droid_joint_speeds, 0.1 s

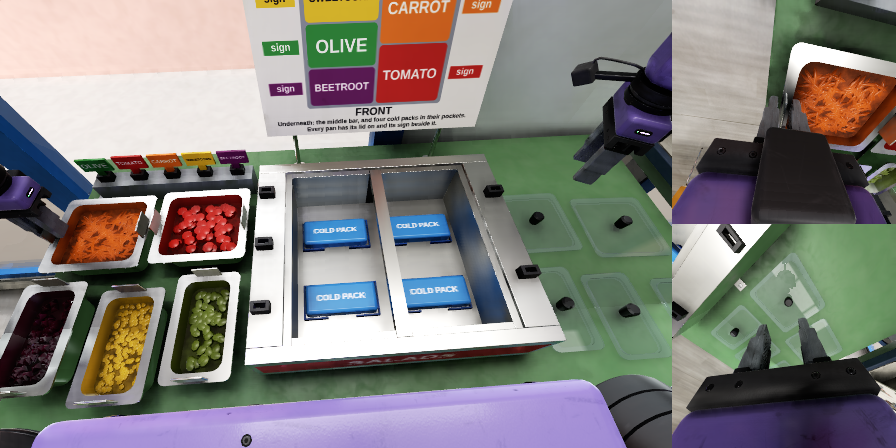R joints 133 82 61 102 53 128 -88, 446 -447 971, -1 1 -100, 89 -46 -1, 40. L joints 148 81 26 95 -53 -99 40, 457 505 860, 0 0 -100, 0 -100 0, 18. Torso joints 657. Base. Head -4 58. Camera 119 -5 1359, 53 -4 -85, -7 -100 0

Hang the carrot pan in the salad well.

[-0.04, -0.05, 0.00, -0.07, 0.06, -0.05, 0.07, 0.57, -0.02, -0.02, 0.00, -0.01, 0.01, 0.02, -0.01, 0.81, 0.000, 0.000, 0.000, 0.00, 0.00, 0.00]
